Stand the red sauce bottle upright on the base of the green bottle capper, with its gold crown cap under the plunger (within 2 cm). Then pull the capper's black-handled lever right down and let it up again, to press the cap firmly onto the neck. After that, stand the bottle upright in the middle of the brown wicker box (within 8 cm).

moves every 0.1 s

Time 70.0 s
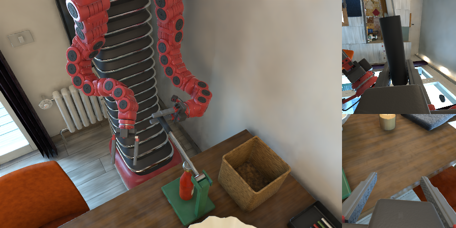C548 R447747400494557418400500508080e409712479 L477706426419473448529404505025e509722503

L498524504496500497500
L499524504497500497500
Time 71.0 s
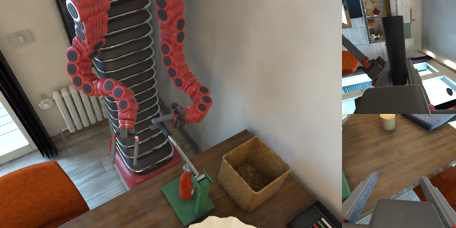C548 R448747399494557418400500508080e409712479 L477716426417473451524404512024e512724503

L500506501498500499500
L500507501498500498500
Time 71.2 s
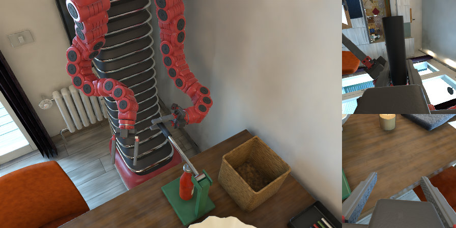C548 R448747399494557418400500508080e409712479 L477717427417473451523404514024e513724503

L501507501498500498500
L501505501
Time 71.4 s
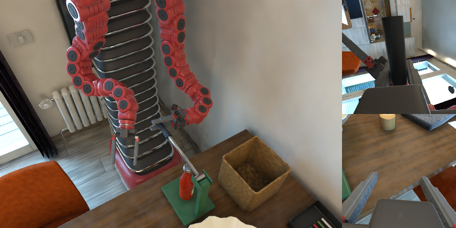C548 R448747399494557418400500508080e409712479 L477717427417473451523404514025e513724503

hold
hold
hold
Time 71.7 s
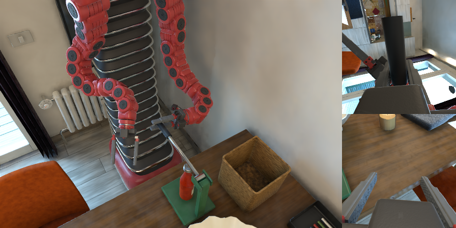C548 R447747399494557418400500508080e409712479 L477717427417473451522404515025e513724503

L501493500504500502500
L502479499508500504500
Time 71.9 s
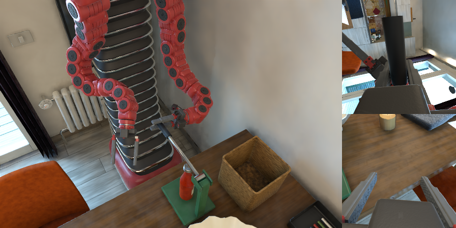C548 R448747399494557418400500508080e409712479 L477717427417474451522403513025e513724503

L503460497514500508500
L505446494518500511500e487489502
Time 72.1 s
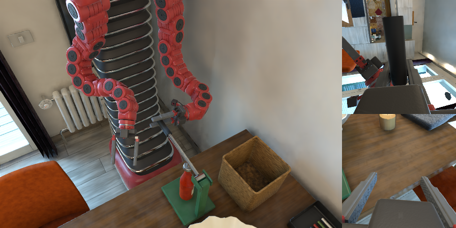C548 R447747399494557418400500508080e409712479 L477710426418476448526404504025e510723504

L507440490520500514500
L509438486520500515500
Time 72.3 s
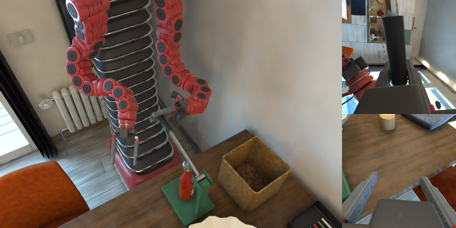C548 R447747399494557418400500508080e409712479 L478700424420477445533406492025e509721504

L512439482520500515500
L514440478520500514500
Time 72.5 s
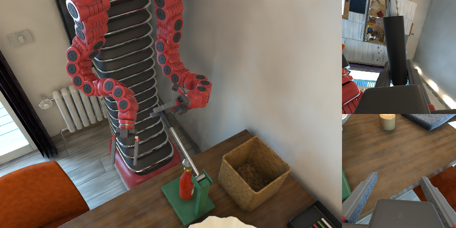C548 R448747399494557418400500508080e409712479 L480691421422477442540410481025e508718502

L516443475520500514500
L517445471520499514500
